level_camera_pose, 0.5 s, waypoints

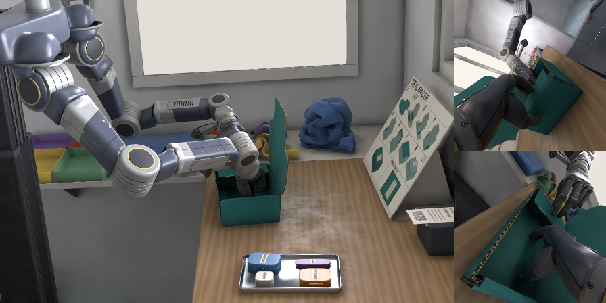R 18 793 1733, 21 98 4, -8 -2 100, 89, tips 15 -5 125, 24 99 126, 7 98 125, -10 40 67, -22 39 60. L 2 731 1865, 44 77 -45, 16 43 89, 52, tips 15 -13 124, 24 -80 125, 6 -80 125, -10 -40 65, -22 -39 59. Base. Camera 810, -2 34 94, 100 6 0
R505698683521598504492498600089t500500500i500500500m500500500r500500500l500500500 L500683716544577455516543589052t500500500i500500500m500500500r500500500l500500500 B500500500

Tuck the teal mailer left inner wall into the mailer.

R504701683520598503492499600072t500507500i500496500m500497500r500500497l501500497 L501685716545579458514540591053t499500500i500499500l501500500
